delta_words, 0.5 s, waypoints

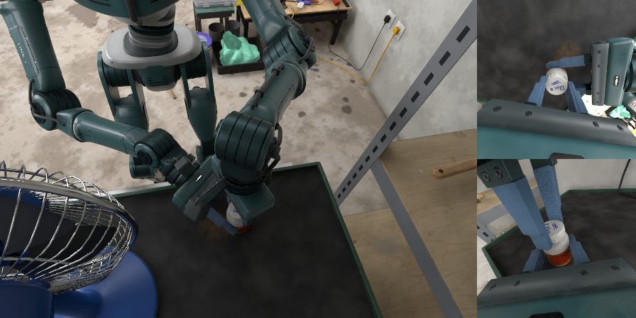R 19 538 203, 78 30 -55, -58 0 -82, 44. L 18 497 205, 0 100 0, -51 0 86, 38. Camera 1531, 3 85 53, 100 -3 0

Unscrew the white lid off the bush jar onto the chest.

R right 1 down 1 near 1 tipaway 0 close 12 L up 5 away 1 ccw 25 close 13
